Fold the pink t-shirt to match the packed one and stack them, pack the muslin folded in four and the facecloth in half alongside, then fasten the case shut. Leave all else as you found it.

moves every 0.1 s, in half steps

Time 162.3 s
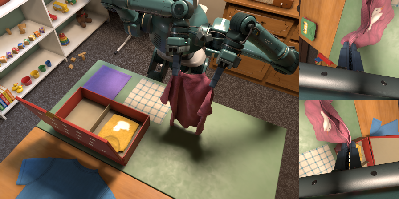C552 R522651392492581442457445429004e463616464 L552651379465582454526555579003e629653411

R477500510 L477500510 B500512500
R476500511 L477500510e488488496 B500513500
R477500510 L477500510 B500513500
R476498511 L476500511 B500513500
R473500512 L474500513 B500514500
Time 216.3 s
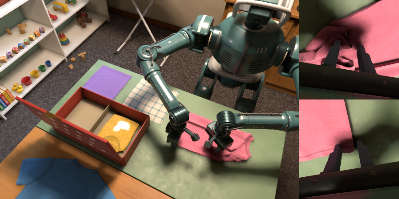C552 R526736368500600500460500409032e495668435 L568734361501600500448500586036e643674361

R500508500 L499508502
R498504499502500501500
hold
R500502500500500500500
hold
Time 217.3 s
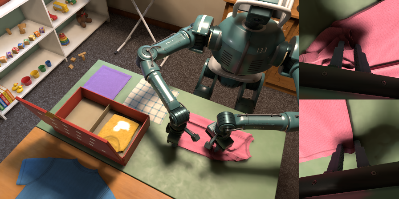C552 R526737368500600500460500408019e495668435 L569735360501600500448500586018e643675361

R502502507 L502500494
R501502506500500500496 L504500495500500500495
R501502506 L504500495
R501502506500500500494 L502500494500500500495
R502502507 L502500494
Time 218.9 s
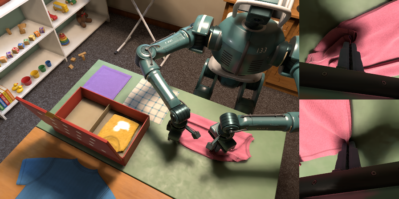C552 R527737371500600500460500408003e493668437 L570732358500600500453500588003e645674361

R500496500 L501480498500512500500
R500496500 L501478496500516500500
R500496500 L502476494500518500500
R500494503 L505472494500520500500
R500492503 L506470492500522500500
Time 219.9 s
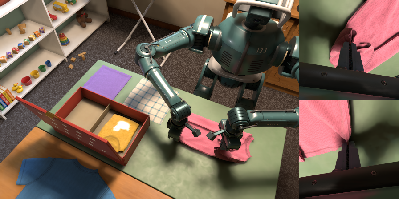C552 R527733372500600500460500408002e493667438 L573718353500600500495500600003e648667360

R500492503 L512478482500532500500
R500492500 L513482480500530500500
R500494503 L513486480500528500500
R500494503 L512488482500524500500
R500496503 L511490483500520500500
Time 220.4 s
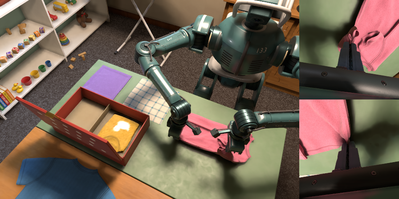C552 R527731372500600500460500409002e493665438 L577714348500600500521500598003e650665360

R499496502 L510492485500518500500
R500496500 L507494488500514500500
R502496501 L506494489500512500500
L506494492500510500500
L504498495
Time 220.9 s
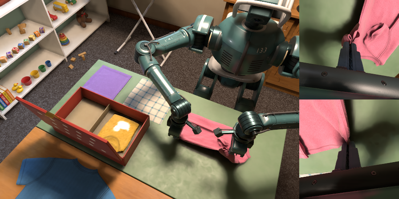C552 R527731373500600500460500409002e493664438 L579712345500600500532500595003e652665360

L501500498
hold
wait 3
R500498503499500502500 L502500504497502500500
R502498504496500502500 L504500508
R501496506 L507500511497504500500
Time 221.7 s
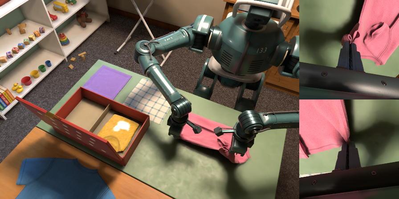C552 R527730373499600499460499408002e492664439 L579712346500600499533501595003e653665360

R501496506496500502500 L506500512499504502500
R502496507496500502500 L507502513497504503500
R504496508496500502500 L509502517496504502500
R504496511493500502500 L511504522496504502500
R504496511492500504500 L511504522496506502500
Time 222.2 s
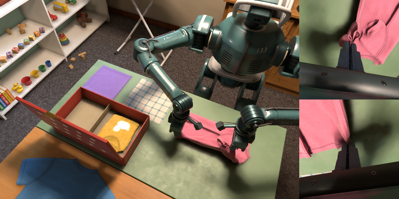C552 R528729375498600495460494409002e491663442 L581713350498600496536505593003e657665359

R506496512492500504500 L513506526494508501500e516494500
R506498512492500504500 L513508528493506502500
R504500514491500505500 L515510530493504502500
R504500514488500506500 L515514532492502504500
R504502514488500506500 L517518534492500504500
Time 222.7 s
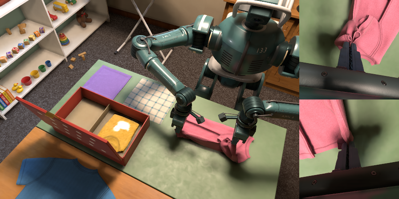C552 R529729379494599485460484410002e488663446 L585715358495599489540512591003e662665359

R503504515488500506500 L515520535492500504500
R503506512488500506500 L515524532492500504500
R504504511489500504500 L513524528492500504500
R504506511492500504500 L511526524492500504500
R502506510492500504500 L510526523493500502500
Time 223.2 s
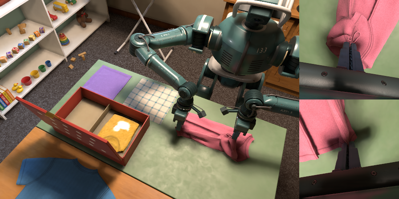C552 R531730382489596475461473412002e486663450 L589721366492598481539520590003e666668359

R502506507493500502500 L509526520495502503500
R502506507495500503500 L507524516496502502500
R502508507496500502500 L507522513496500502500
R502508504496500502500 L504520511496500502500
R500506503 L502516510496500502500
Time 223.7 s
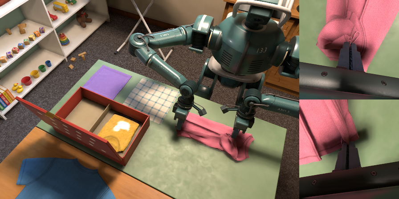C552 R531732384487595471462468413003e485664451 L591728370490597477539525588003e667671359

R500504503497500503500 L504514508
R500504503 L503514505497500500500
R502504501497500500500 L502512504497500500500e501500498
L500506503e497494500
hold
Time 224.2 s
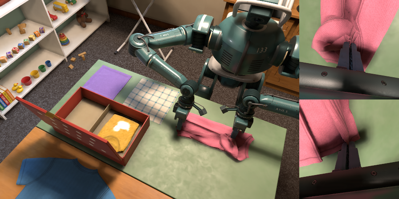C552 R531733384486594469462466414003e485665452 L591731372489596475539528588003e667671359

hold
hold
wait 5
L500500503
L501498506500498500500
L501496508
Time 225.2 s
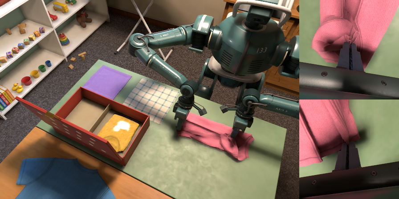C552 R531733384486594469462466414003e485665452 L591731372489596475538527588003e667671359

L501496511499498502500
L500496513500496503500
L502498514502496501500
L503500515500496500500
L503502515500496500500
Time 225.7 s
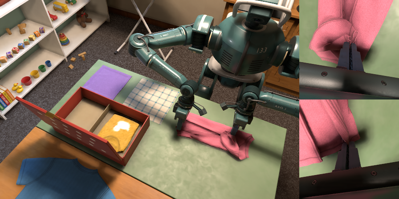C552 R531733384486594469462466414003e485665452 L592730376489596475535528589003e666671359

L502504514502496501500
L501506511502496501500
L501504508
L502504507500498500500
hold
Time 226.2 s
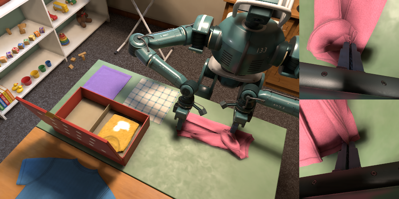C552 R531733384486594469462466414003e485665452 L592731379489596475532527591003e665672359

hold
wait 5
L498494496
L498488490501500498500
L496484486504502498500
L494480485504502498500
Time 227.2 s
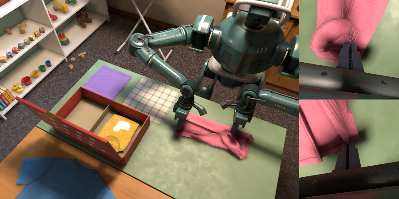C552 R531733384486594469462466414003e485665452 L592729377490597476533526591003e665671359

L491476480505502497500
L489474476505502497500
L487472469508502496500
L485472465508502496500
L481470459509502495500
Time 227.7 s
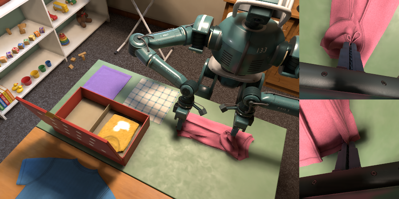C552 R531733384486594469462466414003e485665452 L588722370492598483535519592003e665668359

L479470455509502495500
L478472451511502496500
L477474448511500496500
L479484450509500495500
L479492455508500496500
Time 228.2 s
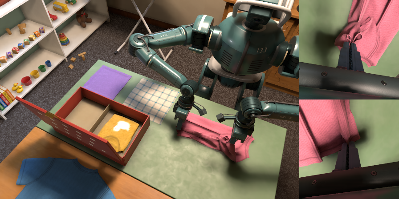C552 R531733384486594469462466414003e485665452 L583715357497600493537507593003e659666359

L481496459507500498500
L483500463505500497500e478496502
L485502470504500498500e478494502
R499500502 L489502476503500500500
L493502479503500500500
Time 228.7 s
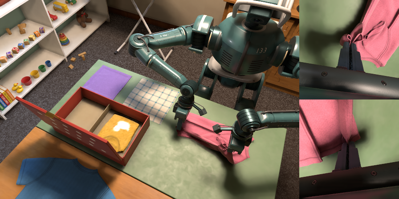C552 R531733384486594469462466414003e485665452 L579715348499600499537501593003e653666359

L494502482
L495500491501500498500
hold
hold
hold
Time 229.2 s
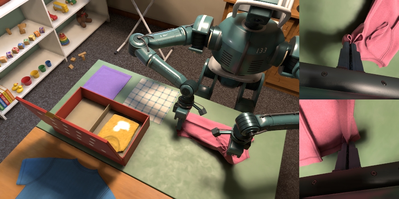C552 R531733384486594469462466414003e485665452 L578715346500600500537500593003e651666360

L502500504499498502500
L502500510499496502500
L502502514497496500500
L500502516497496500500
L502502520496496502500
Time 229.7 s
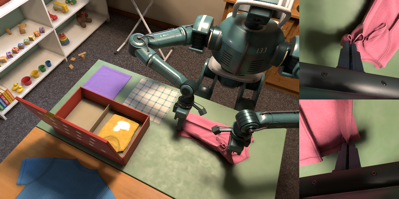C552 R531733384486594469462466414003e485665452 L578715348499600498535502594003e652666360

L502502522496494502500
L504502527496494502500
L505504529496492502500
L507506533495492503500
L507508536493492505500
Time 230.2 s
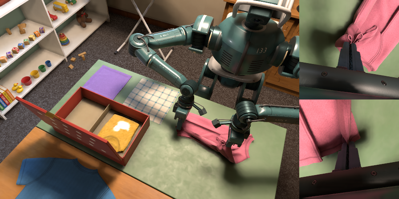C552 R531733384486594469462466414003e485665452 L579716356497600493529508596003e655666359

L508512537493490505500
L510516539492490504500
L510520536491492505500
L510522536491492505500e508502499
L509522533493492505500e508500499
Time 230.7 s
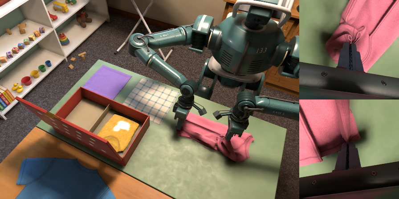C552 R531733384486594469462466414003e485665452 L581721366493599484520517597003e659667359

L509522530495494503500
L508524525495496503500
L507524521495498503500
L506520518496498502500
L505518517496498502500
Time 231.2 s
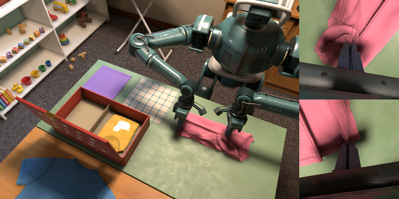C552 R531733384486594469462466414003e485665452 L584727372491597479516522596003e659669359

L503516512496498502500
L502516510
L504512508499498502500
L502510507
hold
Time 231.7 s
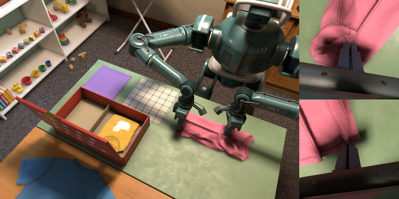C552 R531733384486594469462466414003e485665452 L584730375490597477514525596003e659671359

L500502500
hold
hold
L502502501
R500500503 L500502503
R501500506 L501502506
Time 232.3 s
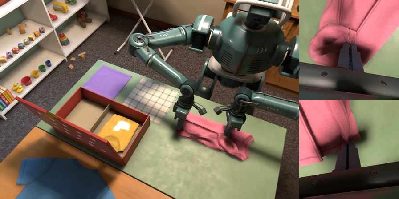C552 R531733385486594469462466414003e485665452 L584731375490597477514525596003e659672359

R499502507 L502502507
R501502506 L502504507
R502500504
R500500503
hold
hold
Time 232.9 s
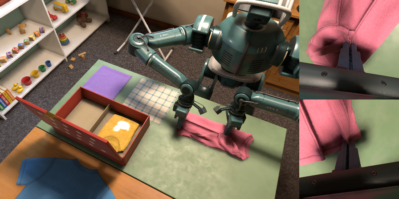C552 R532733386486594469462466414003e485665453 L585731376490597477514525596003e659672359

hold
hold
R502500501504500498510 L500500503501500498510
R502500504511500496500 L501500506505500497500
R502500504512500494500 L501500506507500498500
R503498505512500494507 L501500506507500498506
